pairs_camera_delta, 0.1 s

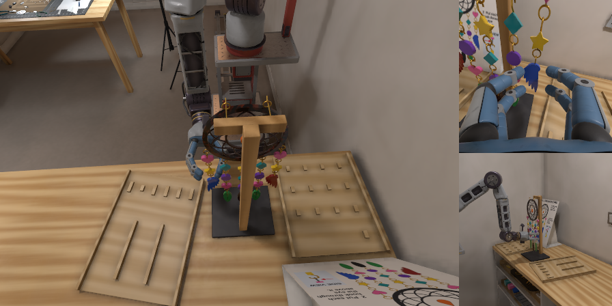R -57 54 625, 16 92 -37, -97 7 -25, 34, tips 19 -25 146, 18 25 146, -18 25 146, -18 -25 147. Base. Camera 1551, -2 -56 -83

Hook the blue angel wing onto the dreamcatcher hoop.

position x=-2 y=-14 z=+7 grip=+1 thumb thumb_x=+0 thumb_y=+0 thumb_z=+0 index index_x=+0 index_y=+0 index_z=+0 middle middle_x=+0 middle_y=+1 middle_z=+0 ring ring_x=+0 ring_y=+0 ring_z=+0 | base forward=+0 left=+0 turn_left=+0.0
